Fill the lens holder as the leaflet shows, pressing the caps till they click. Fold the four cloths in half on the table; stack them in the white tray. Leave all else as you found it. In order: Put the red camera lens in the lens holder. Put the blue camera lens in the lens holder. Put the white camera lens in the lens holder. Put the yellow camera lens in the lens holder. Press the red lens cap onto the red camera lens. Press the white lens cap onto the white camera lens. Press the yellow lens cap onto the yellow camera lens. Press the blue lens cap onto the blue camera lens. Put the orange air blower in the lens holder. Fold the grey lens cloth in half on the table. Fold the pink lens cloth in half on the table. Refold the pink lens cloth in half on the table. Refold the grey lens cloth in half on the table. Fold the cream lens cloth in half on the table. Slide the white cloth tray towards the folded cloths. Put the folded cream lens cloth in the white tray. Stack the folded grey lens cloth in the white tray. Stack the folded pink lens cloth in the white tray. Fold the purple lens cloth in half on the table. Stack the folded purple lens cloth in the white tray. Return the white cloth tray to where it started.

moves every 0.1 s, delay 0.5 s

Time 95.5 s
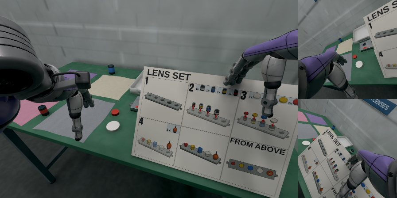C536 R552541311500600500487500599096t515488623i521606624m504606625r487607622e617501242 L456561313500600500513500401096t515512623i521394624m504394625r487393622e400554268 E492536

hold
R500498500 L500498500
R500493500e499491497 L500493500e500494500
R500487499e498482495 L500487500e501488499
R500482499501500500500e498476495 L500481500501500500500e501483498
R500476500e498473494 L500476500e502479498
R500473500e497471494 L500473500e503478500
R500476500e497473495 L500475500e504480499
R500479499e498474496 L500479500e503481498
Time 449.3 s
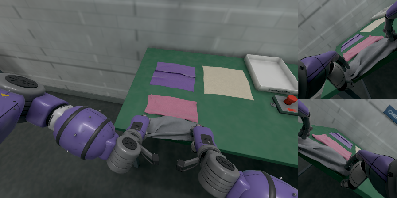C550 R542628303506597525520474594043t515517624i524574626m506576625r490540565e598585224 L494628313505597525480526405043t515482624i523424625m507423625r490459565e419560301 E512550

hold
R500496499499500501500 L500495499499500501500
R500491498498500501500 L500491497498500501500
R500488497497500501500 L499489497497500501500
R500488498496500501500 L499489499496500501500
R500487503494500501500 L501487504494500501500
R502484509492500501500 L502484509492500501500e497480506
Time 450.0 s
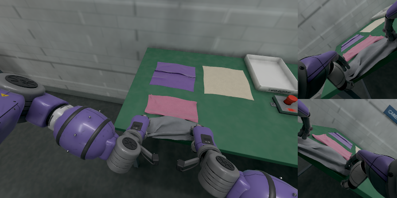C550 R542627303506597525520475595040t515519625i524575626m506574625r490540566e598585224 L494627313505597525480525405040t515481624i524426626m507426625r490460566e419559301 E512550

R502482513491500502500 L502483512491500502500
R501483512491500502500 L502484512491500502500
R501490506494500501500 L501491506494500501500
L501496502
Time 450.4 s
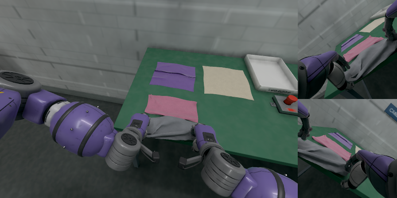C550 R542623302504598520521480596040t515519625i524575626m506574625r490540566e599583227 L493623313504598520480520404040t515481624i524426626m507426625r490460566e418556302 E512550

hold
hold
hold
hold
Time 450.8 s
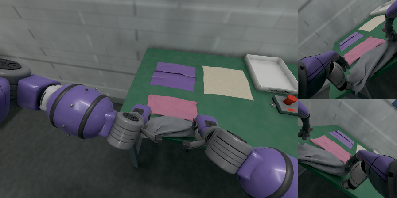C550 R543616306501600508521492597040t515519625i524575626m506574625r490540566e598581235 L494616317502600508479508402040t515481624i524426626m507426625r490460566e417549304 E512550

hold
hold
R499505495
R498510489
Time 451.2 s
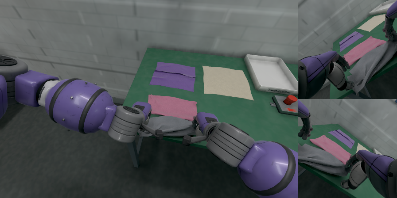C550 R543616306501600507521493597040t515519625i524575626m506574625r490540566e598581235 L494616317502600507479507402040t515481624i524426626m507426625r490460566e417548304 E512550

R497513486
R497514486
R498514486e503500490
R498513485
R498512486
R497512487
